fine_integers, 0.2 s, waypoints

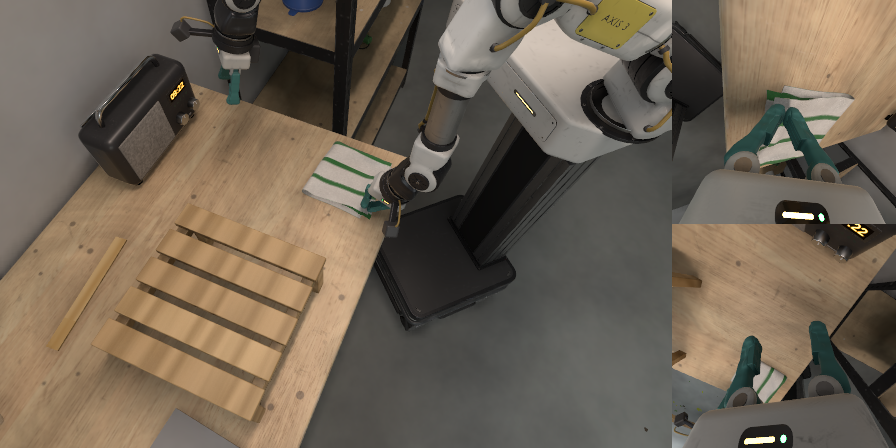R 601 -202 195, 26 -1 -97, -4 -100 0, 54. L 407 55 36, 31 -31 -90, 64 -63 44, 0. Camera 658 425 771, -20 -42 -88, -92 38 3
60082,-20198,19524,31080,-621,4141,5395,40687,5492,3604,25072,10423,2380,0

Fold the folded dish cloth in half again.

60090,-20289,19508,31086,-630,4147,5491,40797,5434,2494,25060,10405,2384,44
